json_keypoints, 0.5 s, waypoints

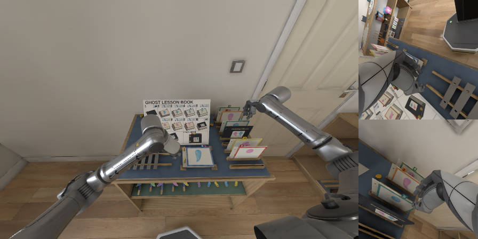R 628 -567 977, 0 0 -100, 98 -19 0, 18, tips 16 33 134, 25 68 135, 6 68 135, -11 68 132. L 497 -38 921, 44 10 -89, 51 79 34, 29, tips 15 -28 134, 25 -73 136, 7 -73 136, -11 -43 71. Base. Head -12 41. Camera 137 -20 1470, 73 -15 -67, -20 -98 0
{"right": {"points": [627.9, -567.3, 1096.6, 609.3, -563.7, 976.5, 646.9, -570.8, 976.6], "thumb": [15.7, 33.3, 134.0], "index": [24.7, 67.6, 135.5], "middle": [6.4, 67.9, 135.2], "ring": [-11.2, 68.2, 131.5]}, "left": {"points": [445.1, -50.2, 1028.3, 509.7, -18.7, 929.2, 485.0, -57.2, 912.7], "thumb": [14.9, -28.1, 134.2], "index": [25.4, -72.9, 135.5], "middle": [6.8, -73.0, 135.6], "ring": [-10.9, -43.4, 70.9]}, "base": [0.0, 0.0, 0.000], "head": [-0.205, 0.724]}

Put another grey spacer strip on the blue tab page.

{"right": {"points": [627.9, -567.3, 1096.5, 609.2, -563.6, 976.5, 647.0, -570.8, 976.6], "thumb": [15.4, 33.2, 134.0], "index": [24.7, 67.8, 135.6], "middle": [6.4, 67.8, 135.6]}, "left": {"points": [524.5, 20.0, 1025.2, 536.9, 46.9, 906.4, 525.8, 0.0, 904.4], "thumb": [15.2, -28.2, 134.2], "middle": [6.8, -72.5, 135.6], "ring": [-10.9, -43.2, 70.8]}}
